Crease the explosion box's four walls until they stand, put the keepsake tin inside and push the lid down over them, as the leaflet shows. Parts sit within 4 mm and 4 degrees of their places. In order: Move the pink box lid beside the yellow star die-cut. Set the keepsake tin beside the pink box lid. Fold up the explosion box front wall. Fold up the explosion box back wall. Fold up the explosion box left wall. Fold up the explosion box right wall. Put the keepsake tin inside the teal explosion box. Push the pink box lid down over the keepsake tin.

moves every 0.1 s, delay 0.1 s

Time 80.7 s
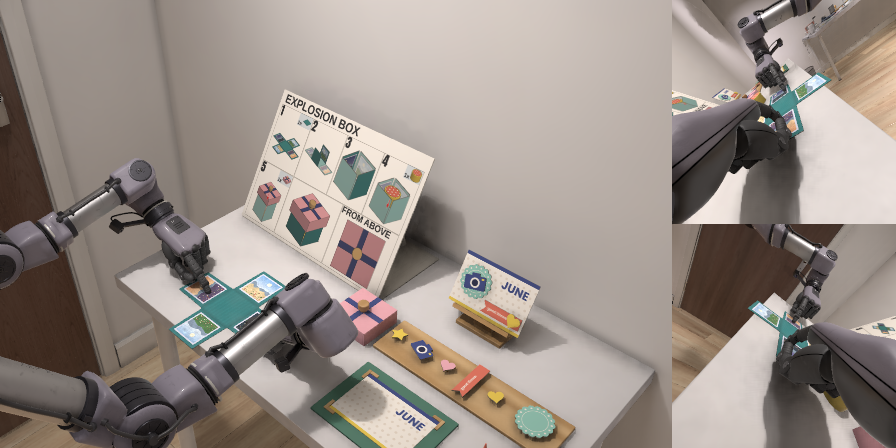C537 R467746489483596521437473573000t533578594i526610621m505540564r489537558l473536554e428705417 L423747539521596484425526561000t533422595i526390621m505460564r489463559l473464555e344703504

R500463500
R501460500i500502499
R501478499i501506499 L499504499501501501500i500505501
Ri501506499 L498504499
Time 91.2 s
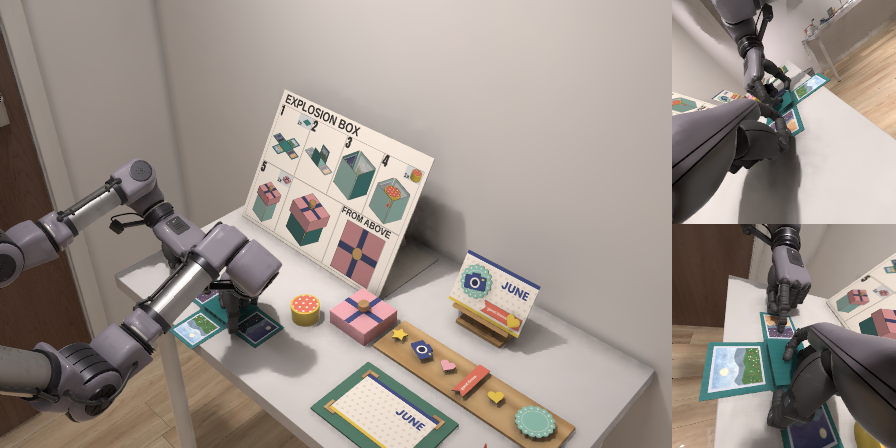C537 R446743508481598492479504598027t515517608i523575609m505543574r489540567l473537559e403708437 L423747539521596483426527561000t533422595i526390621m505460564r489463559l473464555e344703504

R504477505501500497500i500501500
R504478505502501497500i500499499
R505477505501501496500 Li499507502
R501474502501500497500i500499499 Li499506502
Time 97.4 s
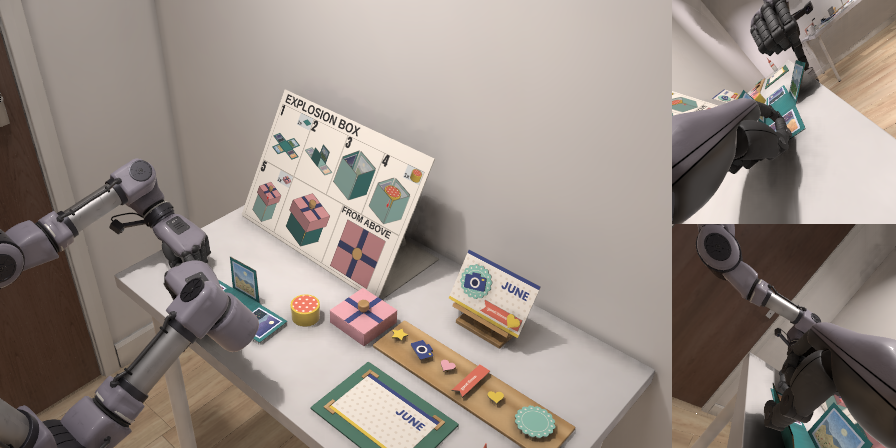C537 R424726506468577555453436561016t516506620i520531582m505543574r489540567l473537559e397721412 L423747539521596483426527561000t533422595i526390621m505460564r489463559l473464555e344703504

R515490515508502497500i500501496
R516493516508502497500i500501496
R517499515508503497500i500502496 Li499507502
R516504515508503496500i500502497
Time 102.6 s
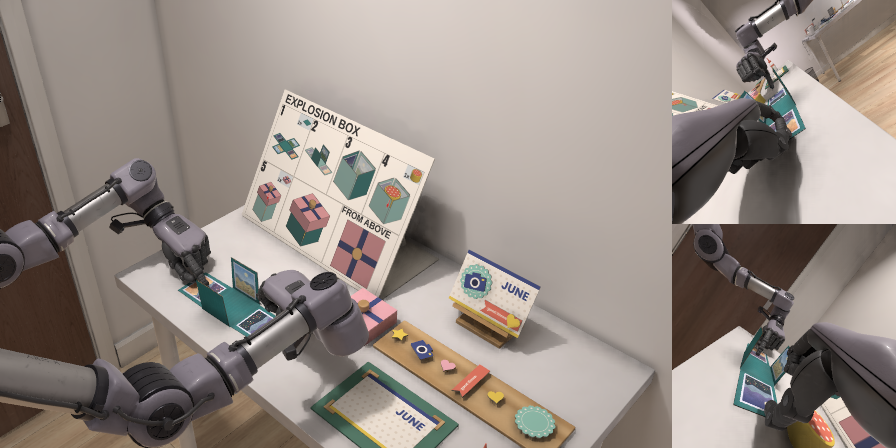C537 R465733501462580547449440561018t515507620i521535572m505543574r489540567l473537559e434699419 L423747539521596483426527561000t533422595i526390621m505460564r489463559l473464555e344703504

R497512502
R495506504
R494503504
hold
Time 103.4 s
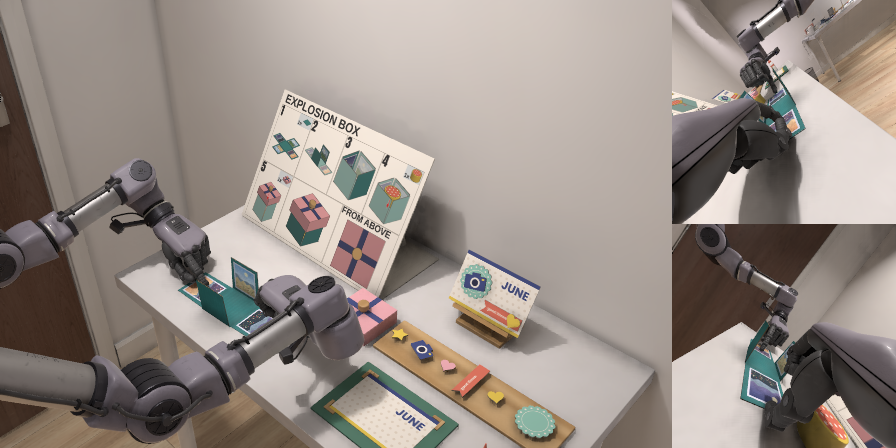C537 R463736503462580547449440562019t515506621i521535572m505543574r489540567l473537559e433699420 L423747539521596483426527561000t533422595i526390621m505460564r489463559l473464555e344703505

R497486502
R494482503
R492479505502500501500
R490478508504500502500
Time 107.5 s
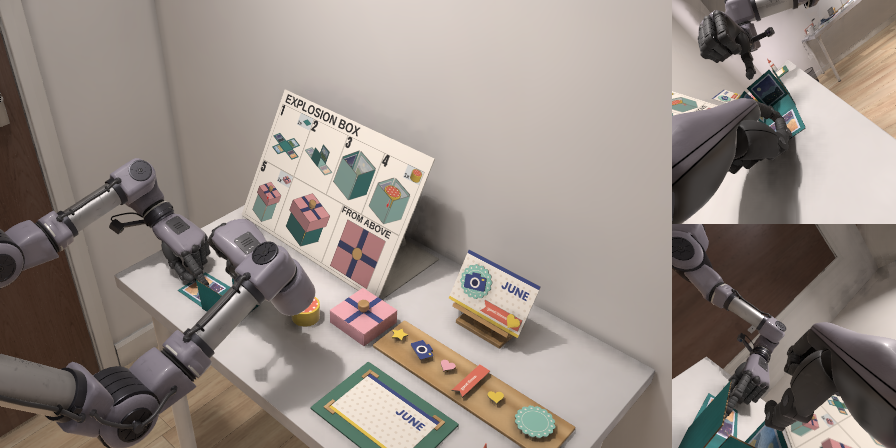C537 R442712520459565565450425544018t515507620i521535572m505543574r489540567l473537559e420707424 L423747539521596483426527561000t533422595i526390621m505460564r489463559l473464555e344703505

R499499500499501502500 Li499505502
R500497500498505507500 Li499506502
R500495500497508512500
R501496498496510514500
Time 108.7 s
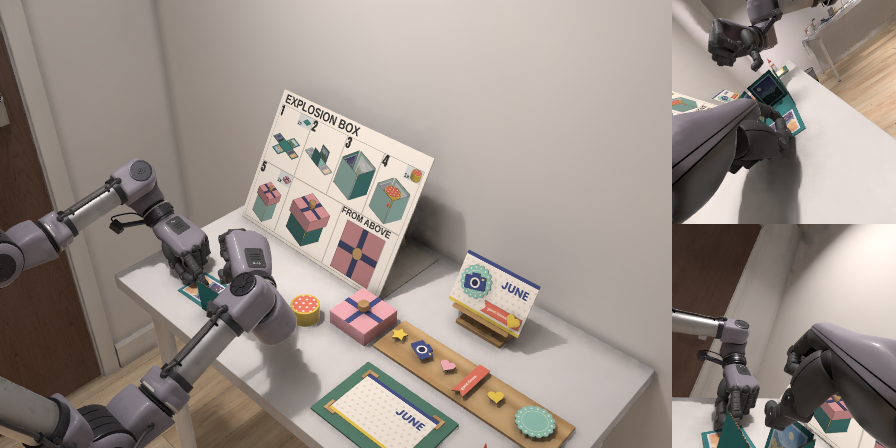C537 R445711518453553570502421561018t515507620i521535572m505543574r489540567l473537559e412716413 L423747539521596483426527561000t533422595i526390621m505460564r489463559l473464555e344703504

R503505495496511514500
R503504495496511515500
R502504496496510514500
R502504496496510514500
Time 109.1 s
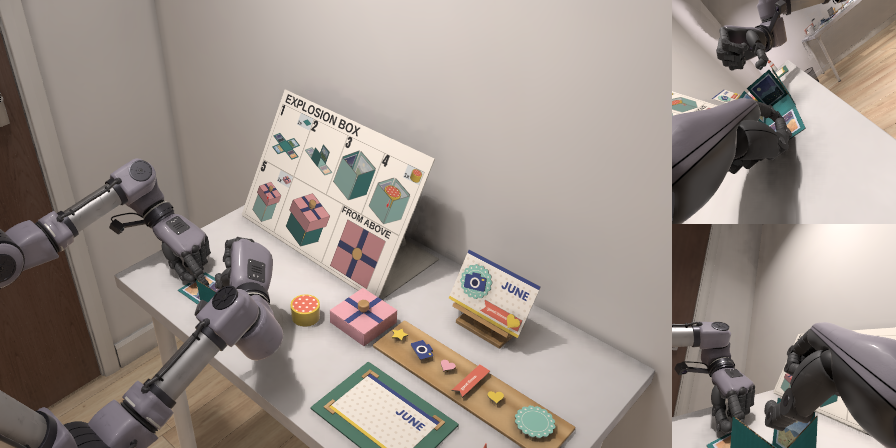C537 R446712516453548574527428564018t515507620i521535572m505543574r489540567l473537559e406719408 L423747539521596483426527561000t533422595i526390621m505460564r489463559l473464555e344703505

R502505495496510515500
R503505495496510515500
R503506496497509512500
R501510498498505507500
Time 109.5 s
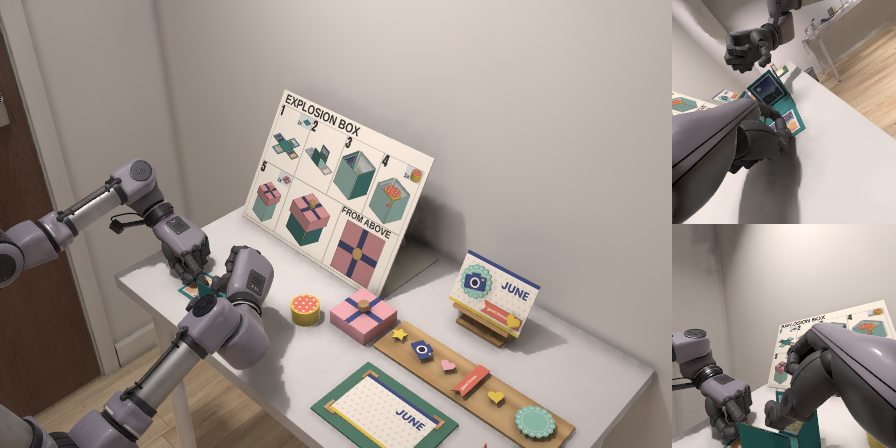C537 R448714515455542579554442561018t515507620i521535572m505543574r489540567l473537559e399722406 L423747539521596483426527561000t533422595i526390621m505460564r489463559l473464555e344703505

R500512499 L498503499
R500513499 L499499499
R500510499 L498495499
R500508499 L498488500
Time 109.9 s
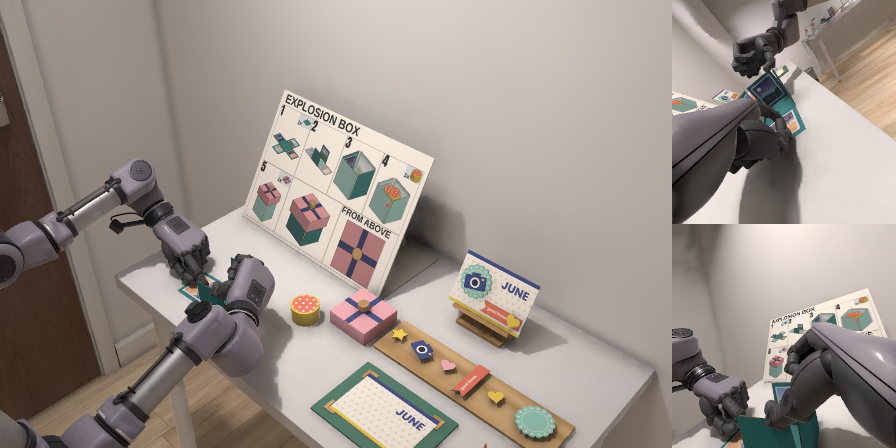C537 R449718514456540580560447560017t516508621i521535572m505543574r489540567l473537559e397722406 L423746539521596483426527561000t533422595i526391622m505460564r489463559l473464555e344703504

L498481501i500502501
L499472501i500496499
L500471500i501495498
L500483500
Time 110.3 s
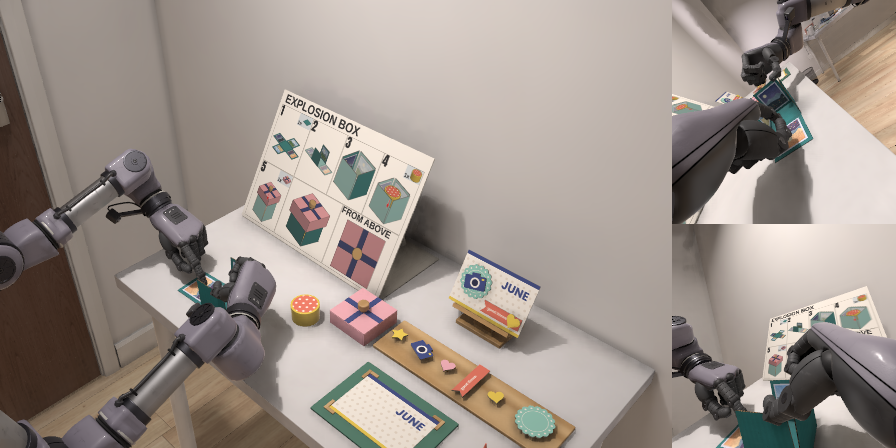C537 R449719514455540580560447560013t520511621i521535572m505543574r489540567l473537559e398722405 L422738539520597484425526561000t533422595i526395623m505460564r489463559l473464555e345703504

Li500498499
hold
hold
Lt500501500
Lt499510511i500501501m500499501
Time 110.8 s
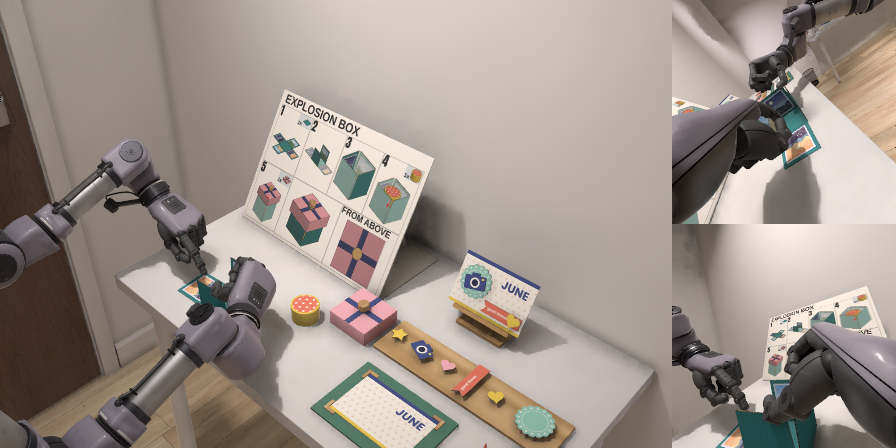C537 R449719514455540580560447560013t520511621i521535572m505543574r489540567l473537559e398722405 L422734539520597484425526561000t533422595i526390621m505460564r489463559l473464555e345702504

Lt496535527i500502502m500499504r500499501
Lt491562531i500504503m500499505r500498504l500500502
Lt487568519i500504502m500498508r500498506l500499504
Lt486556504m500497507r500498506
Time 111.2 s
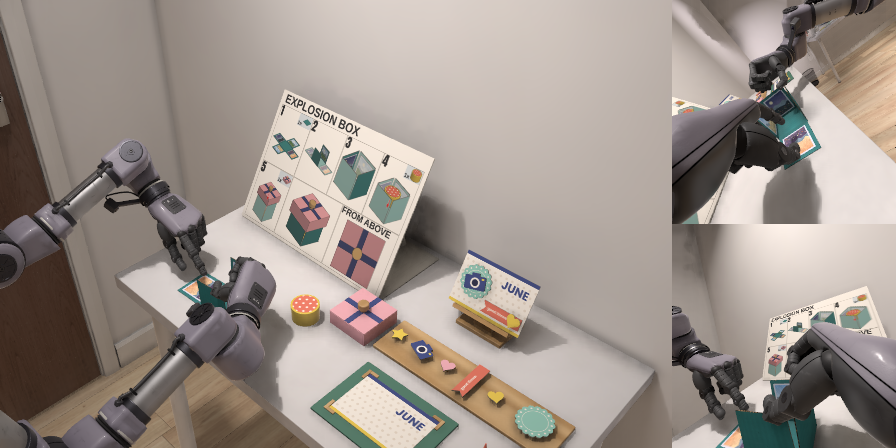C537 R449719514455540580560447560013t520511621i521535572m505543574r489540567l473537559e398722405 L422734539520597484425526562013t530453621i526392623m505459567r489462560l473464555e345702504

Lt490534496i500502501l500499503
Lt495517496
Lt498507498
hold
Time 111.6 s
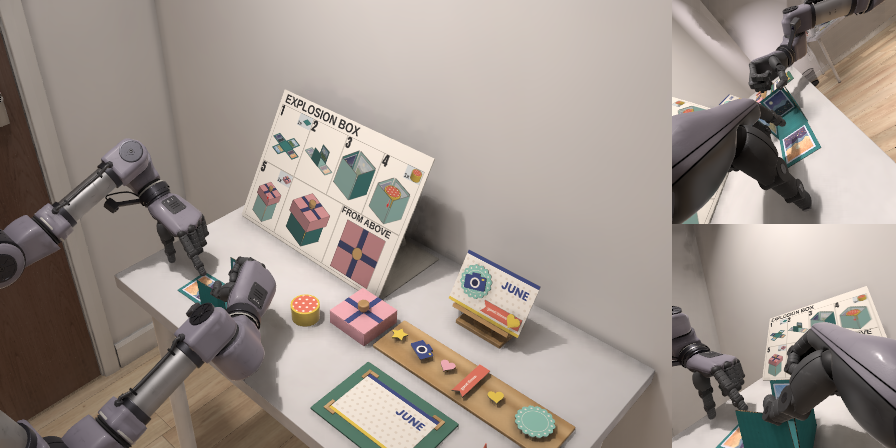C537 R449719514455540580560447560013t520511621i521535572m505543574r489540567l473537559e398722405 L422734539520597484425526562070t516511624i526395625m505456574r489460566l473463559e345702504

L500499498498500498500t500496501i500502501
L500498495494502494500t500492501i500505501
L499498492490504490500t500490501i499509501
L499497491489505488500t499489500i499510500
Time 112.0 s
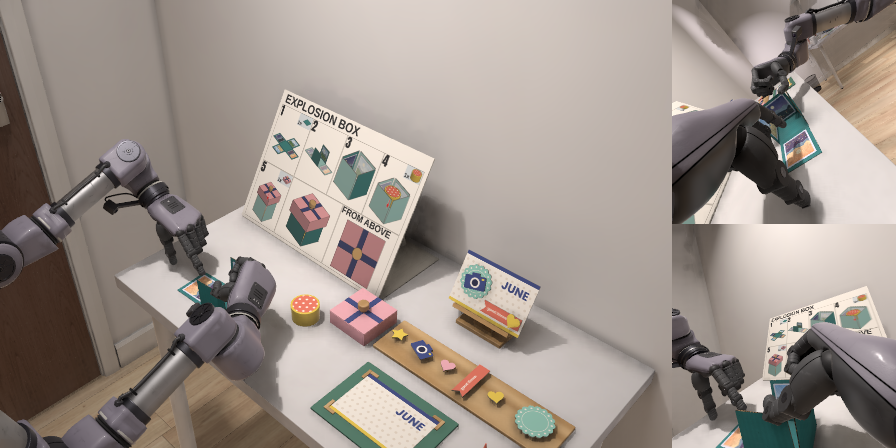C537 R449719514455540580560447560013t520511621i521535572m505543574r489540567l473537559e398722405 L423733538525594478428533561063t516506624i525399626m505456574r489460566l473462559e344703505

L499497490488505487500t500490496i499510499
L499498490487505487500t500495500i500508497
L499498490489504488500t500497497
L500497490494502493500t500496499i500504500
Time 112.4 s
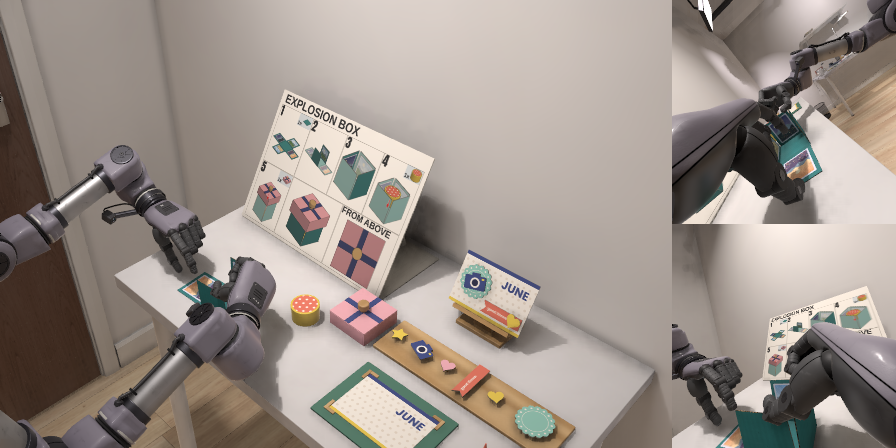C537 R449719514455540580560447560013t520511621i521535572m505543574r489540567l473537559e398722405 L423732533539583460441556559046t515496623i524412624m505456574r489460566l473462560e339704508

L500497489t500499499i500499500
Lt500500498i500500498
Lt500501499
L500500500
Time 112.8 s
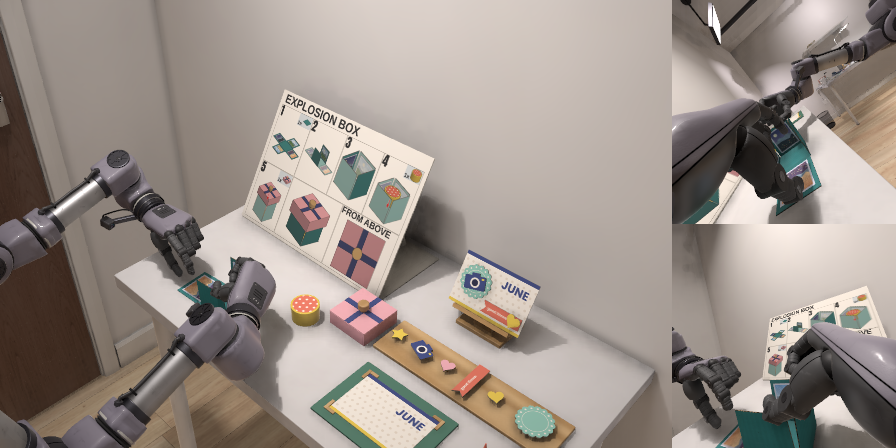C537 R449719514455540580560447560013t520511621i521535572m505543574r489540567l473537559e398722405 L423731529542580457444560557043t515493621i524413622m505456574r489460566l473462559e338705507

hold
Li500506503
hold
Li499513499
Li499514498
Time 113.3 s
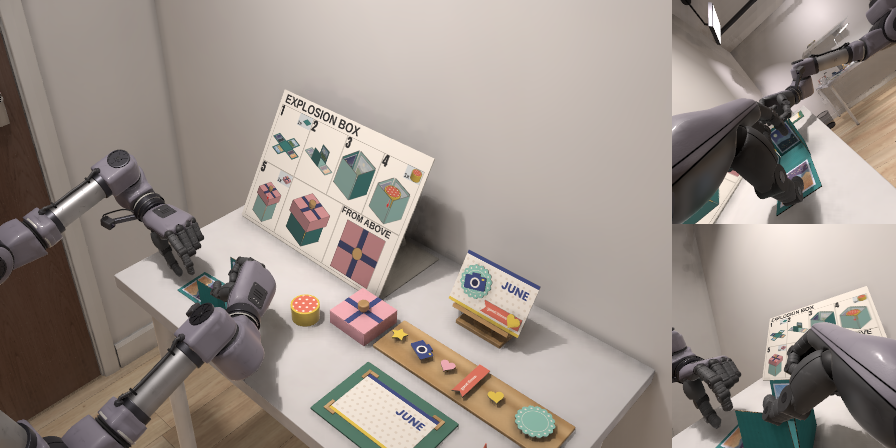C537 R449719514455540580560447560013t520511621i521535572m505543574r489540567l473537559e398722405 L424731529542580457444560557042t515493621i524416623m505456574r489460566l473462559e338705507

Li499514498
Li499513497
Li499513496
Li499513495
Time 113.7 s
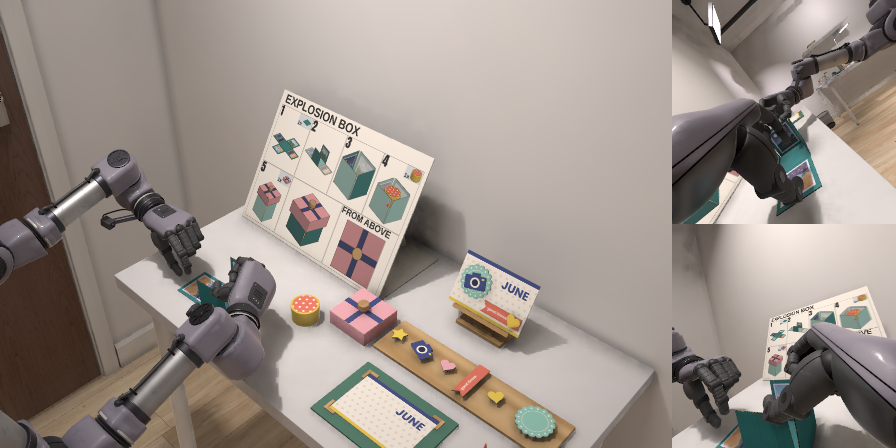C537 R449719514455540580560447560013t520511621i521535572m505543574r489540567l473537559e398722405 L424730529542580457444560557033t515493621i522435621m505456574r489460566l473462559e338705507

Li499512494
Li499512494
Li499511493
Li499511492
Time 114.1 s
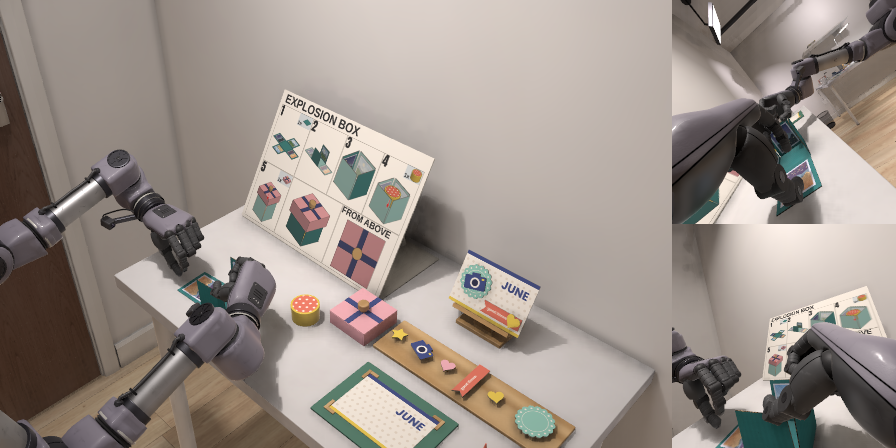C537 R449719514455540580560447560013t520511621i521535572m505543574r489540567l473537559e398722405 L424730529542580457444560557025t515494621i521451614m505456574r489460566l473462559e338705507

Li499510492
L499503500i500509491
L499511500i500508491
L499516499i500506493
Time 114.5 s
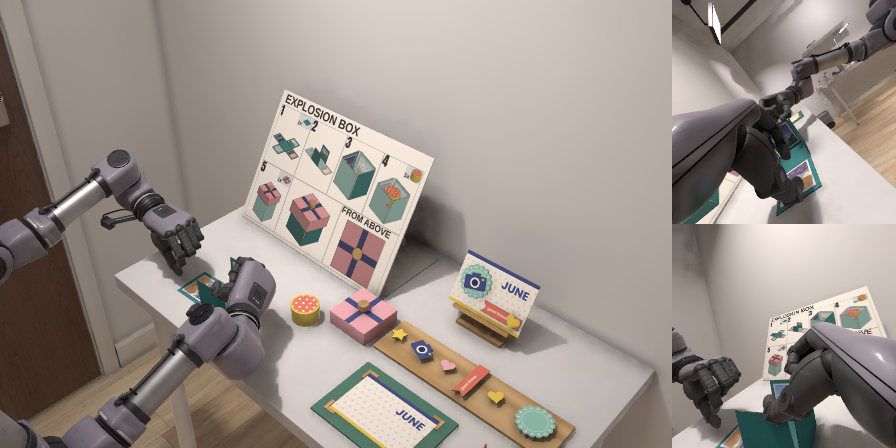C537 R449719514455540580560447560013t520511621i521535572m505543574r489540567l473537559e398722405 L423731529542580457444560557018t515494621i520464604m505456574r489460566l473462559e338705507

L500515498i500504494
L502510497i500502495
L503505496i500501496
L504503495i500500496
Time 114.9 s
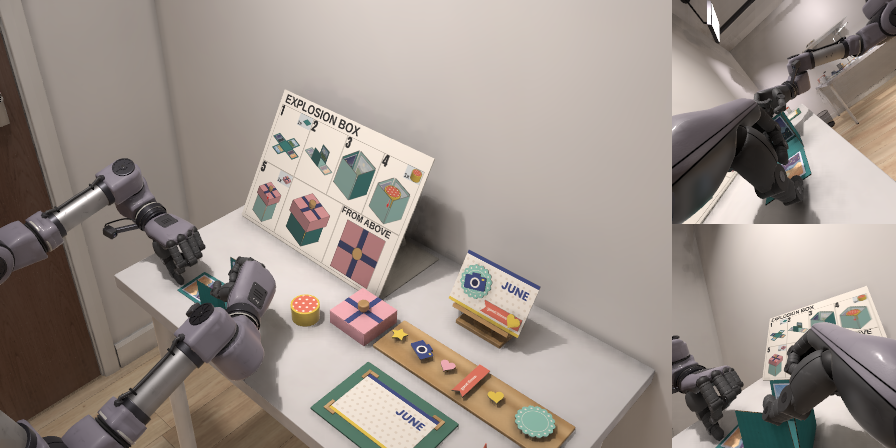C537 R449719514456540580560447560013t520511621i521535572m505543574r489540567l473537559e398722405 L424736529542580457444560557014t516492621i520470595m505456574r489460566l473462559e338705507

L503503495i500500496
L502501496i500500496
L501498496t499501500i500500496
L501494496i500499496
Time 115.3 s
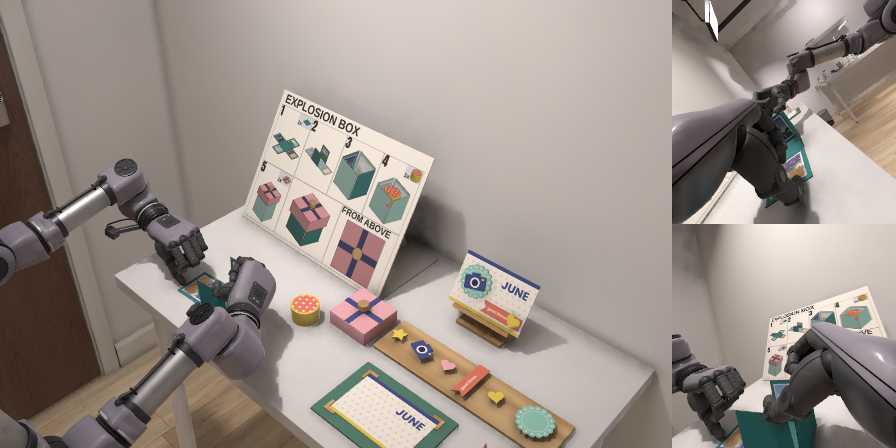C537 R449719514455540580560447560013t520511621i521535572m505543574r489540567l473537559e398722405 L425736529542581458444559558015t516493620i520470590m505456574r489460566l473462559e339705506

R498503500 L502489497i500499496
L503485497499499499500i500499496
L505481494499499498500i500499496
L507479492499499497500i500499496
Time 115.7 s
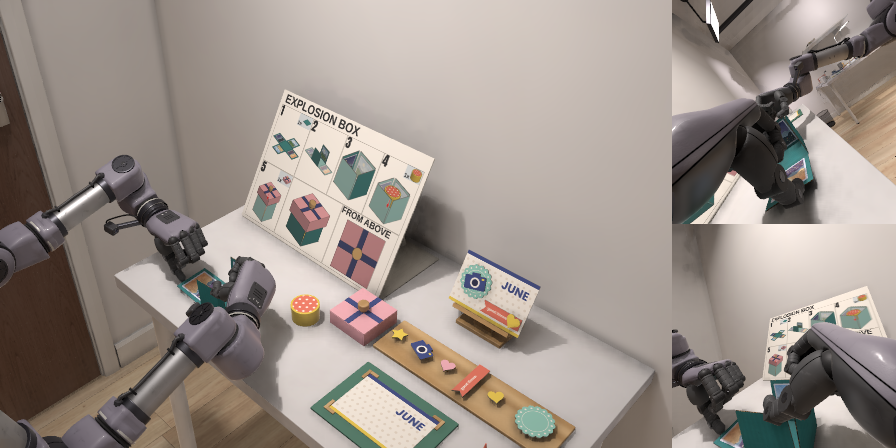C537 R449719514455541580560447560013t519511621i521535572m505543574r489540567l473537559e398722405 L425732528542580458443560557018t515496621i520469584m505456574r489460566l473462559e339706505

L509478489498498496500i500499496
L511480487497497494500i500499496
L514483485497496493500i500499496
L516488484497496492500i500499496
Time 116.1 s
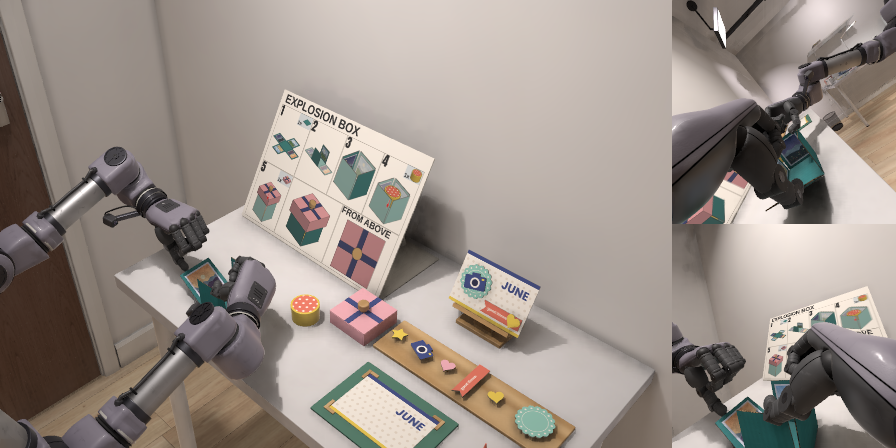C537 R449719514455541580560447560013t519511621i521535572m505543574r489540567l473537559e398722405 L429723525547578459445563555018t515495620i520468579m505456574r489460566l473462559e340707502

L517493483497496492500i500498496
L517497485498496493500i500498497
L518499487498496493500i500498497
L518501489498496493500
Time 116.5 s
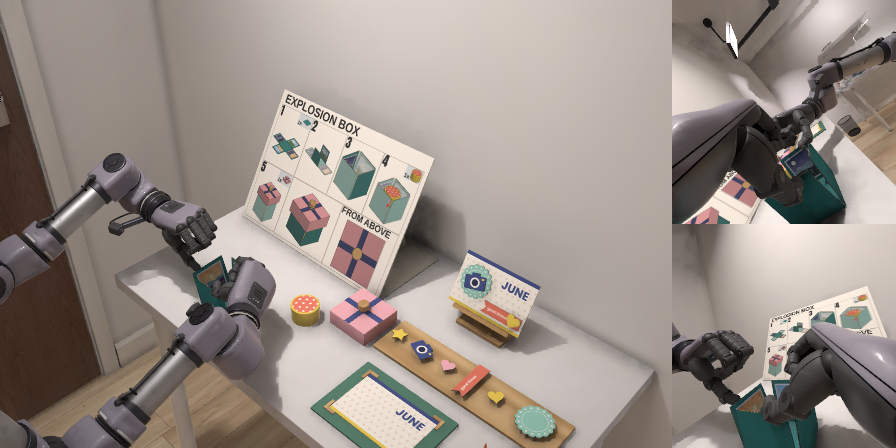C537 R449719514455540580560447560013t519511621i521535572m505543574r489540567l473537559e398722405 L435718520556572459448569550017t515493620i521466574m505456574r489460566l473462559e342709496

L517505490499497493500
L516509491499497493500
L515513493499496493500
L510518496499496493500
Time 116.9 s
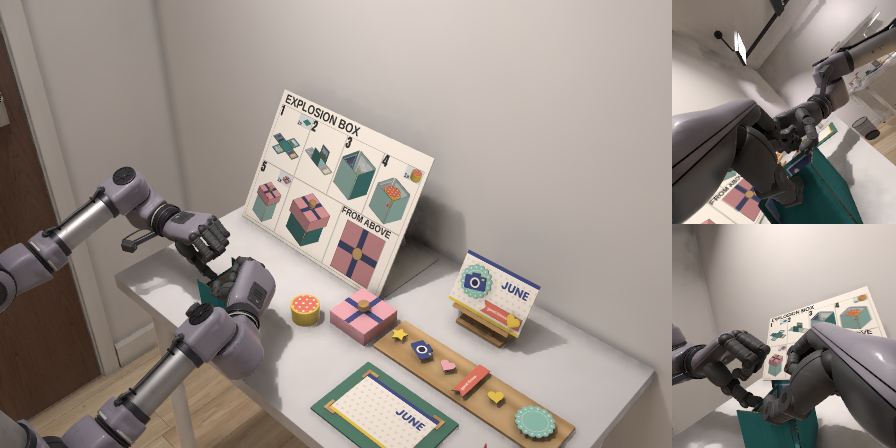C537 R449719514456540580560447560013t519511621i521535572m505543574r489540567l473537559e397722405 L444720515566564461453576546018t515494620i521465572m505456574r489460566l473462560e344709493

L505522498499496493500
L501522500500497494500
L497519501
L496517503500499499500
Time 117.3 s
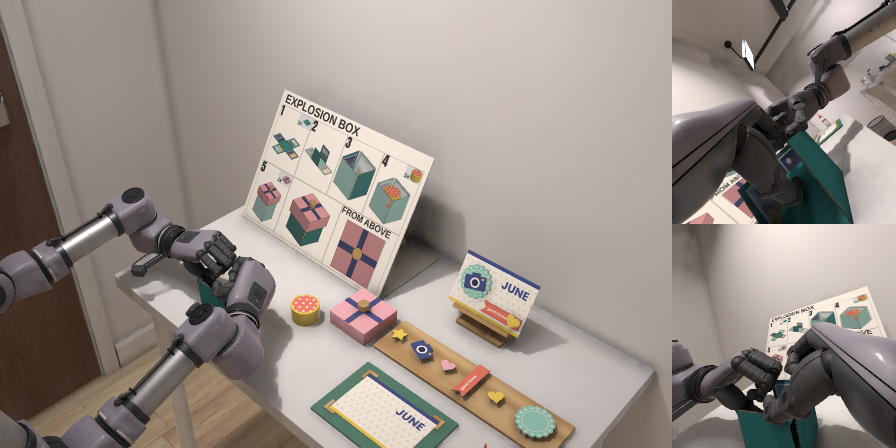C537 R449719514456540580560447560013t519511621i521535572m505543574r489540567l473537559e397722405 L447727514573558464458580543018t515494620i521465572m505456574r489460566l473462559e343709492

L496514503
L496512502
L498508501
L499507500
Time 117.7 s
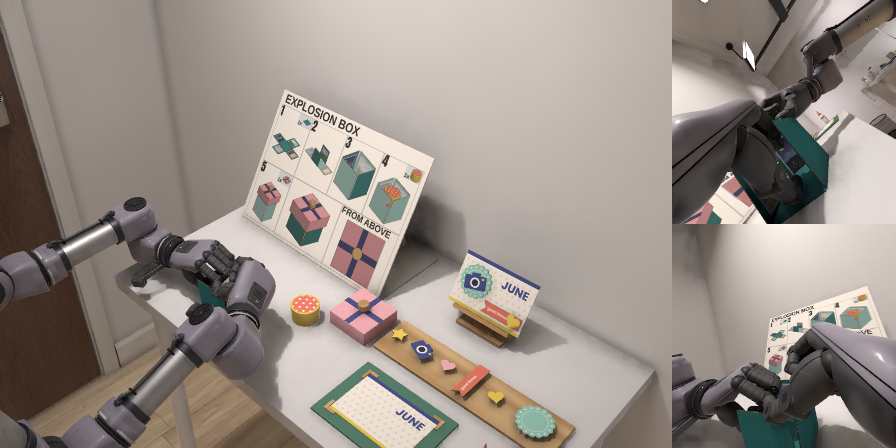C537 R449719514456540580560447560013t519511621i521535572m505543574r489540567l473537559e397722405 L446733515575556465459581543015t515490620i521465572m505456574r489460566l473462559e342709494

hold
L502502497
L508492494499502501500
L513482492498503501500
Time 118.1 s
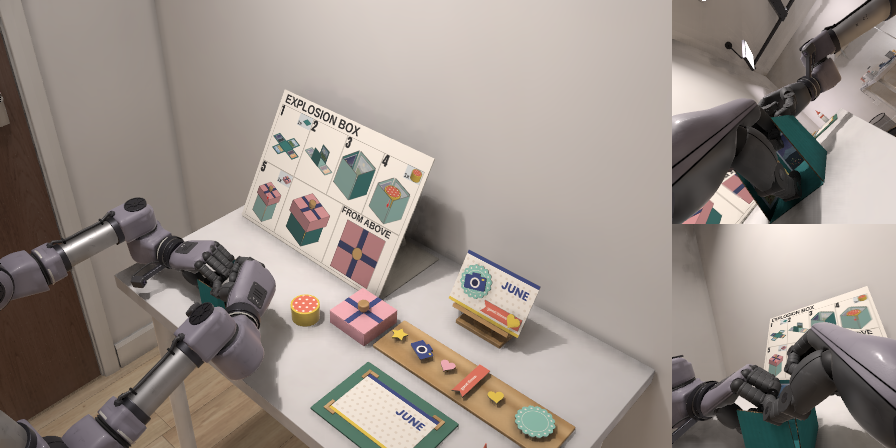C537 R449719514455540580560447560013t519511621i521535572m505543574r489540567l473537559e398722405 L446734516575557465459580543011t516487620i521465572m505456574r489460566l473462559e342709494

L512475495498504501500
L505475501498504502500
L500476507498505502500
L497475508498504502500
